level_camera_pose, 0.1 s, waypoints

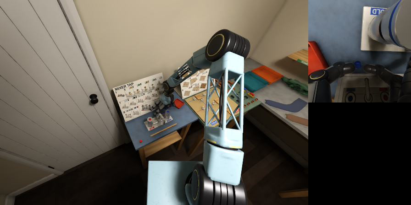R 101 890 670, -5 100 -2, -89 -5 -45, 19, tips 0 -23 158, 30 124 157, 0 20 160, -30 125 157. Base. Camera 906, 0 77 64, 100 0 0
R525723417495600498411495455019t500500500i500500500m500500500r500500500 B500500500

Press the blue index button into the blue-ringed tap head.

R525723418495600498410495456009t500505499i500500499m500494500r500499501
